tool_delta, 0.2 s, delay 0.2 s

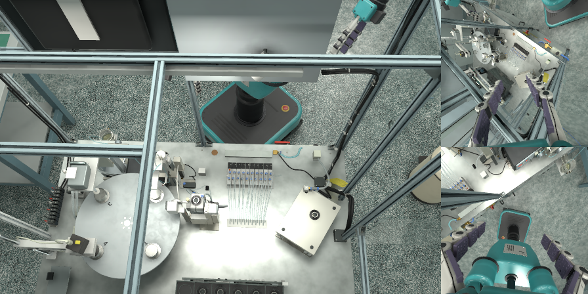R -195 1293 819, 0 100 0, -67 0 74, 116. L 319 1042 769, -45 81 -38, 62 59 52, 54. Camera 1644, -5 92 39, 100 5 0

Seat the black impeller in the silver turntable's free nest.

R500501543500500500500 L500525534
